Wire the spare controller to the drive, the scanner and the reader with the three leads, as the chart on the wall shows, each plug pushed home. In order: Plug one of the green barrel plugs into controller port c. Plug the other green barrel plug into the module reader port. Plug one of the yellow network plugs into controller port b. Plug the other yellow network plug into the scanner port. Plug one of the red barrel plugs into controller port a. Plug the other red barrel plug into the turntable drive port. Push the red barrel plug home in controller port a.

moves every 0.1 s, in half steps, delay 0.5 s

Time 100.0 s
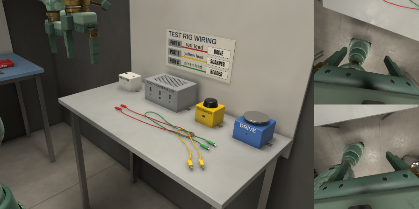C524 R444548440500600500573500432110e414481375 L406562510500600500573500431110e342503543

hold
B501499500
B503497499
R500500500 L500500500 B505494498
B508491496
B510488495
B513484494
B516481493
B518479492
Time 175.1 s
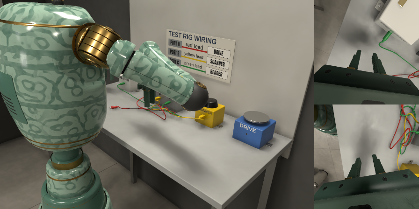C524 R490614504500600500547500588034e526579444 L434622610500600500589501454034e369535606

R422542600501464503500e395536574
R427538594502466501500e395526562
R439532582503470502500e406516552
R449526568503476502500e421506540
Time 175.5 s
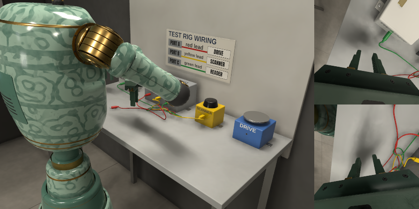C524 R473622524500600499519500598034e515585468 L434622610500600500589501454034e369535606

R466520547502482501500
R483512525
R497506510
hold
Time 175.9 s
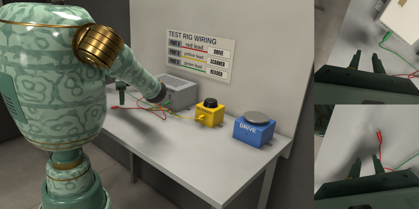C524 R456630547501600499490501599034e489591488 L434622610500600500589501454034e369535606

R500502500502500501500
hold
hold
hold
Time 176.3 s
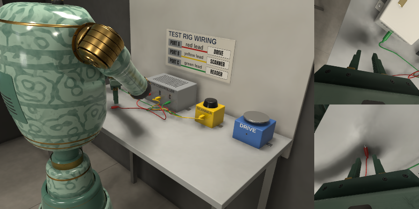C524 R449633556501600499479501598034e482590493 L434622610500600500589500454034e369535606

R493510496500502500500
R486522492500504500500
R485534494500504500500
R491538495500504500500
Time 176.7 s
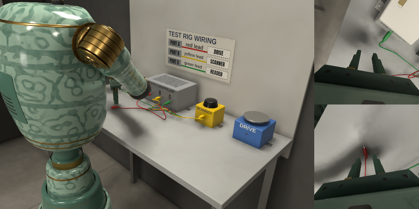C524 R449634556500600500479500598034e482590493 L434622610500600500589500454034e369535606

R497530498
R500516500
R500506500
hold
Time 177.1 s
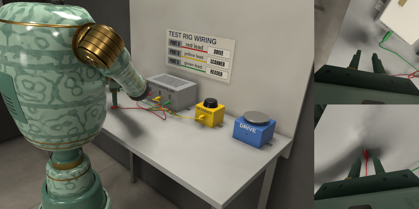C524 R448637555500600500481500598034e481591492 L434622610500600500589500454034e369535606

hold
hold
R500500500500500500466
hold
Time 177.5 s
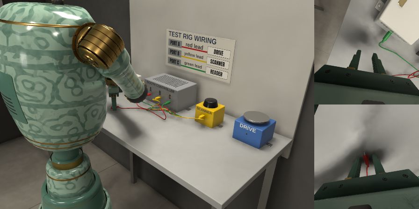C524 R447642555500600500482500598034e479593491 L434622610500600500589500454034e369535606

hold
hold
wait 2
R501490498
R501472498502502501500
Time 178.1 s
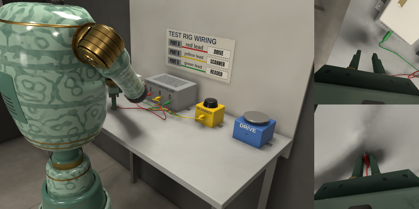C524 R447643555500600500482500598012e479593491 L434622610500600500589500454034e369535606

R512456500500516500500
R529444503500538500500
R548440505500562500500
R561442507500578500500
R569446505497584501500
R574452503497586501500e550470501
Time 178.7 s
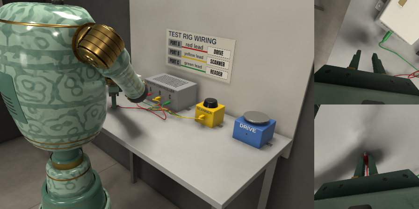C524 R447640555500600500482500598011e480593491 L434622610500600500589500454034e369535606

R574460499500584500500e551472495
R576468496500584500500e553472489
R580474493500584500500e551472483
R581482491500582500500e549476480
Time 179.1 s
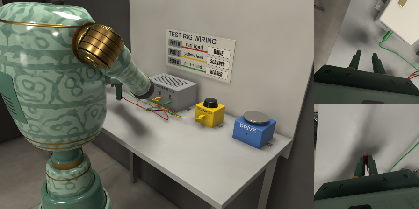C524 R456629556500600501522499598011e487589492 L434622610500600500589500454034e369535606

R584488486498578499500e550480473
R589494477498576499500e549484466
R589496466500572500500e552490454
R584500454500564500500e552494442
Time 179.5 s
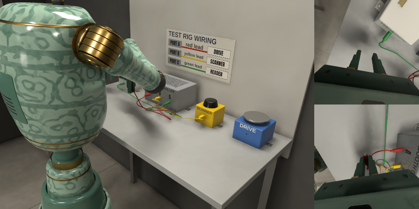C524 R474619556500600501579500562011e500581489 L434622610500600500589500454034e369535606

R580504442500554500500e550498434
R575504435500546500500e546500427
R570506430500540500500e541500424
R569508429497538501500e536500426
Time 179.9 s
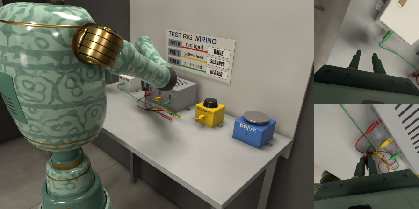C524 R489617553500600500599500516011e508578485 L434622610500600500589500454034e369535606

R566510430497534501500
R566510430500532500500
R565508431500528500500
R563508430500526500500
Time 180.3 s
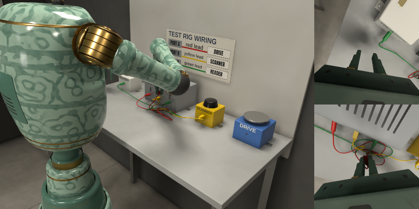C524 R506618542500600501597500475011e518578471 L434622610500600500589500454034e369535606

R561510431498522499500e509498432
R559510430498518499500e504500433
R561510431498516499500e503496435
R562508432500514500500e504494437
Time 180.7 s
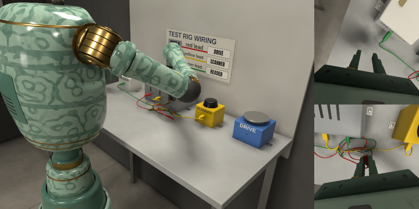C524 R520620527500600501588500452011e524578455 L434622610500600500589500454034e369535606

R561508434500512500500
R560510433500510500500
R560510433498508499500
R561512431498508499500
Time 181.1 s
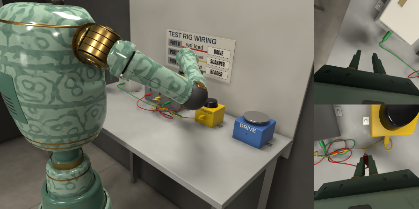C524 R532622513500600500578500438011e527577441 L434622609500600500589500454034e369535606

R559510434500508500500
R553510440500506500500
R540506454500504500500
R521502475
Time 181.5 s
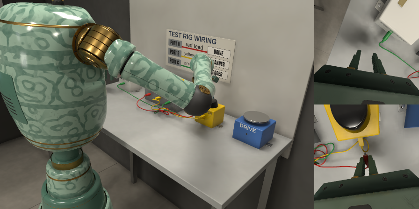C524 R545624499500600500572500431011e527576428 L434622610500600500589500454034e369535606

R509500489499502497500
hold
R500500500500500500500
hold
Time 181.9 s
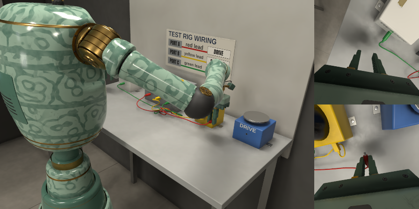C524 R558627484500600500569500427011e526573418 L434622609500600500589500454034e369535606

hold
hold
hold
hold
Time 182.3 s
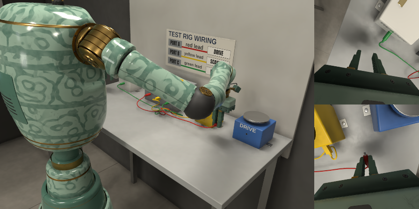C524 R560627481501600500568499426011e526572417 L434622609500600500589500454034e369535606

R498498499
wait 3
R510504490
R522508478
R537514464e493504489
R548518454e493506489
R553520452
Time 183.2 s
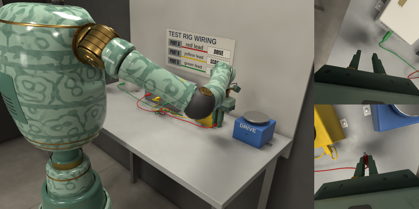C524 R560627482500600500568500427011e526572417 L434622609500600500589500454034e369535606

R556518459
R555512476 L500498500
R551508492
R536502502
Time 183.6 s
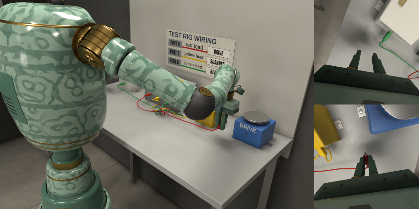C524 R564628478500600500568500427011e525573416 L434622609500600500589500454034e369535606

R517500503
R507498500
hold
hold
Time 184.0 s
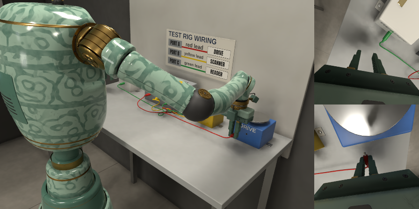C524 R575632469499600500568501427011e525573417 L434622609500600500589500454034e369535606

hold
R502500497
R507500495
R510498494
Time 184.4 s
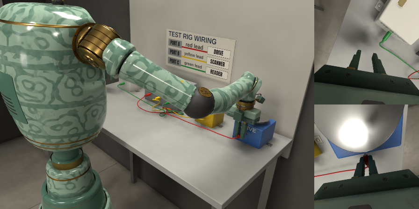C524 R580633470500600500568500427011e526574421 L434622609500600500589500454034e369535606

R511498497
R510498499
R509500501
R508500502
R507498504
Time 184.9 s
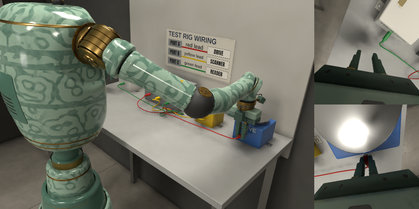C524 R581633469500600500568500427011e526574421 L434622609500600500589500454034e369535606

R507498504
R506498506
R507500504
R507500504
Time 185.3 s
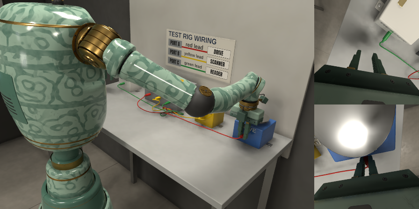C524 R583633469500600500568500427011e527573423 L434622609500600500589500454034e369535606

hold
hold
R509500505
R511500509
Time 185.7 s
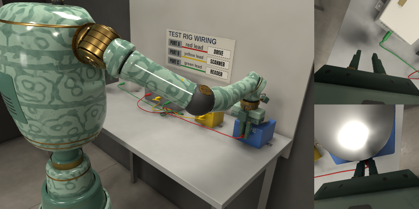C524 R584633470500600500568500427011e527573425 L434622609500600500589500454034e369535606

R513500510
R515500511
R513498510
hold
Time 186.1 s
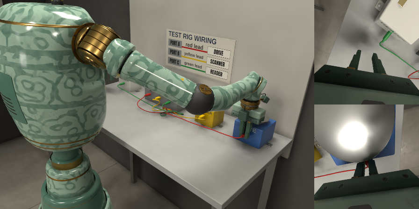C524 R585633470500600500568500427011e528573426 L434622609500600500589500454034e369535606

R507498504
R503498499
R501498498
R499498497
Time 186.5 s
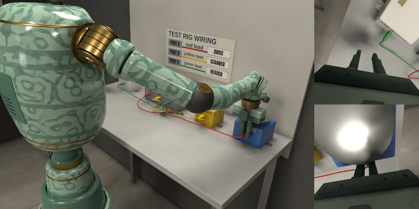C524 R585633471499600499568500427011e528573429 L434622609500600500589500454034e369535606

hold
hold
R501498498500500500522
hold
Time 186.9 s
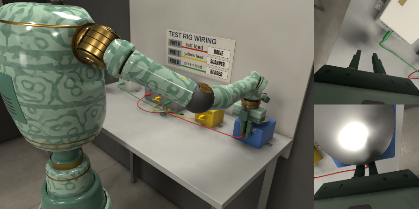C524 R585633471500600499568500427011e528573428 L434622609500600500589500454034e369535606

hold
hold
R497496501 L501500498
R495482497 L513500489500502500500
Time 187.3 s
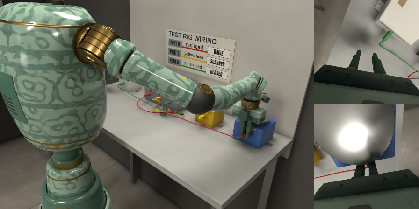C524 R585633471500600500568500427011e528573427 L434622610500600500589500454034e369535606

R489464491 L528500475500506500500
R475442476 L551500456500512500500
R458426460 L573500438501518498500
R444424445 L586500423501520498500
